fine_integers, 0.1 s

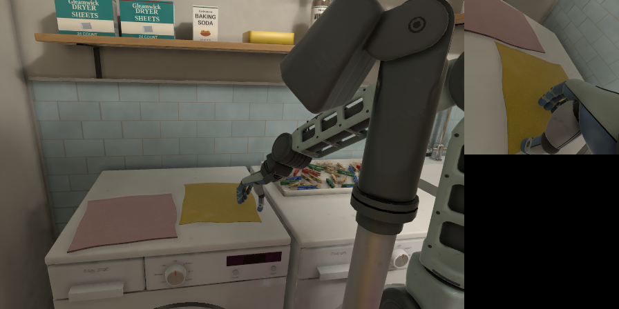R 637 198 895, 3 2 -100, 76 65 3, 54, tips 13 6 104, 17 72 105, 4 73 105, -11 73 102, -23 75 92. Camera -96 398 1294, 93 -18 -31, -18 -98 3
63700,19784,89477,12990,28391,408,5365,1260,636,10443,1741,7216,10502,367,7305,10518,-1060,7326,10192,-2322,7497,9165

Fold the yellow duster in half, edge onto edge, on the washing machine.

63743,19647,87677,13004,28384,417,5391,1273,603,10443,1738,7235,10501,364,7238,10514,-1066,7360,10193,-2325,7492,9148
